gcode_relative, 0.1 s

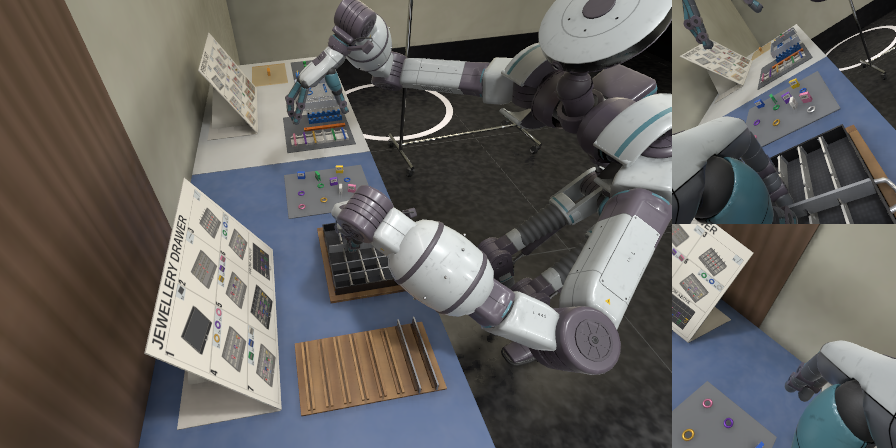R 746 -274 234, 0 0 -100, 100 0 0, 119, tips 21 -13 152, 30 130 154, 6 130 155. L 775 75 55, 1 -8 -100, -8 99 -8, 0, tips 21 -50 153, 25 -68 154, 9 -56 78. Base. Camera 966 719 742, -17 -71 -68, -96 28 -5

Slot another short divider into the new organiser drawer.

T2 G91 G1 X0.5 Y0.2 Z-3.0 A0.3 B0.6 C0.0 S0.0
